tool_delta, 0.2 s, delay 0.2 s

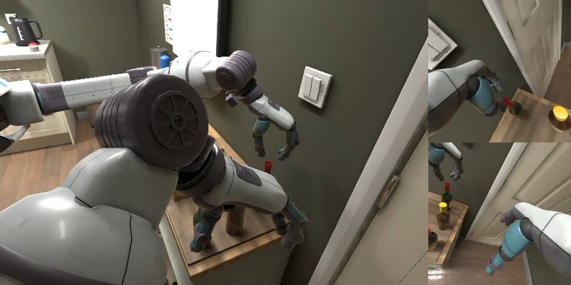R 58 330 239, 1 100 0, 99 -1 16, 119, tips 21 -14 152, 30 130 154, 6 130 155. L 183 390 566, 5 100 -1, -98 5 17, 34, tips 21 -31 153, 30 -85 155, 6 -86 154. Base. Camera 1397, 2 54 84, 100 -4 0

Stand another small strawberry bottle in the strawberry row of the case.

Rt500500500i500500500m500500500 L500503508500500500500t500500500m500500500 B500500500
